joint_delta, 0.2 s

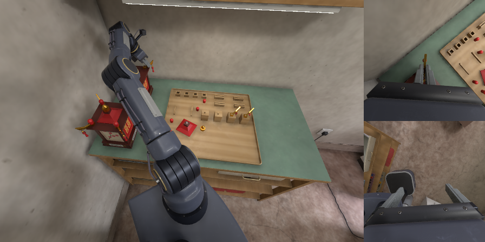R joints 28 1 1 83 -18 87 -28, 342 -463 348, 0 0 -100, 0 -100 0, 110. L joints 99 47 45 32 -13 79 -69, 193 831 191, 43 7 -90, 18 -98 1, 5. Torso joints 480. Base. Head 62 55. Camera 5 65 723, 27 51 -82, 88 -47 0

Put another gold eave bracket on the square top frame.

L501501500505501495499495 B500500500
